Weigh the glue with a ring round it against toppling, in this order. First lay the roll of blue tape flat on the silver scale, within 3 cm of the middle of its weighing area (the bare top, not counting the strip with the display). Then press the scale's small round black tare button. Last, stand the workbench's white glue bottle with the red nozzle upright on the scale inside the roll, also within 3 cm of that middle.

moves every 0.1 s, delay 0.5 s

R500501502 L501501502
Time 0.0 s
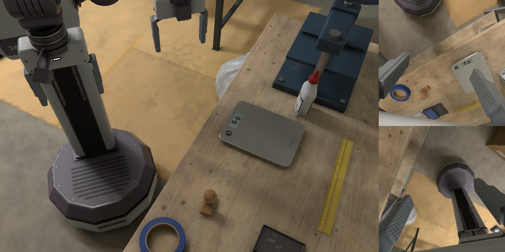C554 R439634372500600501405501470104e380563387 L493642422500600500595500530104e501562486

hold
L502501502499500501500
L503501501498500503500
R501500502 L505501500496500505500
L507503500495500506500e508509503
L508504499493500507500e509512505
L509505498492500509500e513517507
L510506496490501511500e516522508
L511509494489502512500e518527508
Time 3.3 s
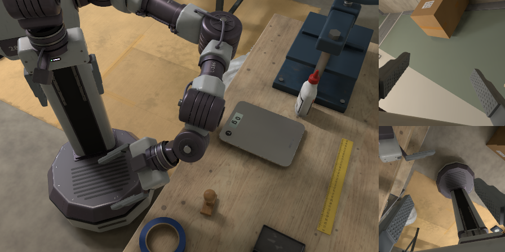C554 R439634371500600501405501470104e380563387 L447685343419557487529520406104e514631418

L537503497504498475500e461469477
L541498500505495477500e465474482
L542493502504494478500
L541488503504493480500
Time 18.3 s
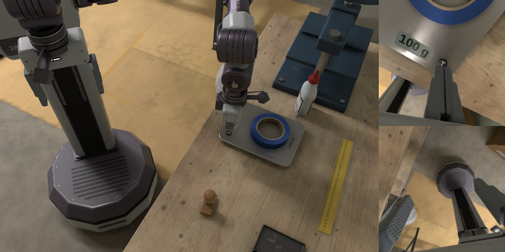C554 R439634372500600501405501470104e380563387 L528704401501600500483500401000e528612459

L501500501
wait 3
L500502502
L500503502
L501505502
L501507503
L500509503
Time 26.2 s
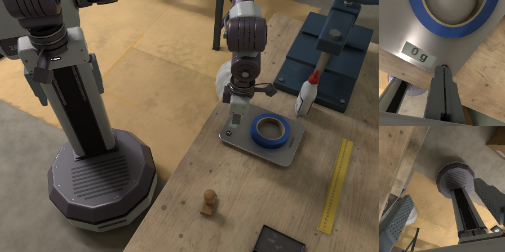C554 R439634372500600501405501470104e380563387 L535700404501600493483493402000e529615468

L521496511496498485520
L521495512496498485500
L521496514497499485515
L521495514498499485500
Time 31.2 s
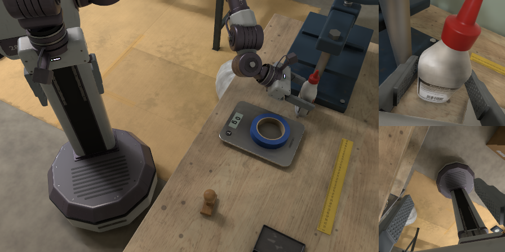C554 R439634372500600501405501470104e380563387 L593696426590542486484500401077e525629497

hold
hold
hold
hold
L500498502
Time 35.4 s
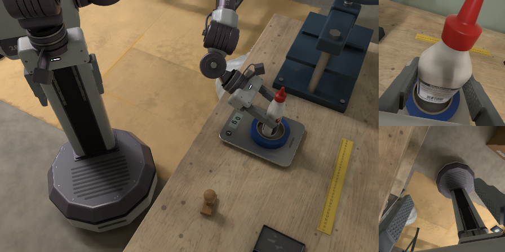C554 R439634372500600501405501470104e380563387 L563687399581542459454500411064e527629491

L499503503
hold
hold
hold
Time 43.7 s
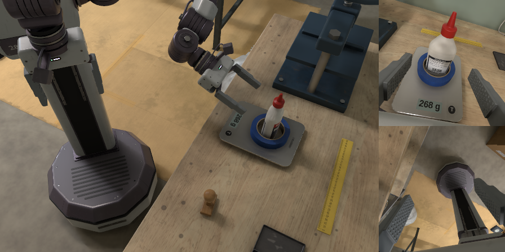C554 R439634372500600501405501470104e380564387 L543678409581542458454500411096e525626499

hold
hold
hold
hold
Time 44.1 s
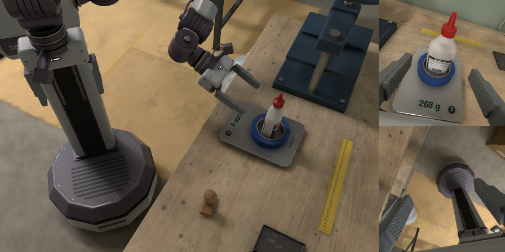C554 R439634372500600501405501470104e380564387 L543678409581542458454500411096e525626499

done
